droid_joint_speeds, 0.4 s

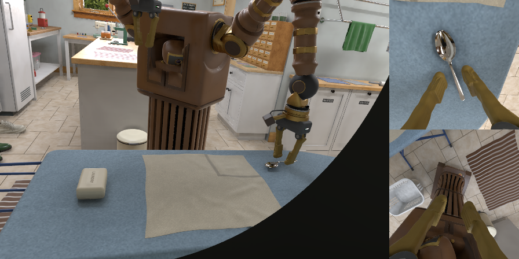R joints 133 10 82 108 -51 -78 89, 307 32 1162, 2 1 -100, 4 -100 0, 26. L joints 146 33 -46 122 27 -14 -106, 236 523 909, 0 0 -100, -44 -90 0, 26. Torso joints 431. Camera 973 629 1235, -81 -45 -37, -53 84 12

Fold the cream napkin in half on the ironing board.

[-0.30, -0.31, -0.22, -0.19, -0.61, 0.37, -0.31, 0.74, -0.05, -0.32, 0.16, -0.08, 0.34, -0.19, 0.36, 0.74, -0.001]
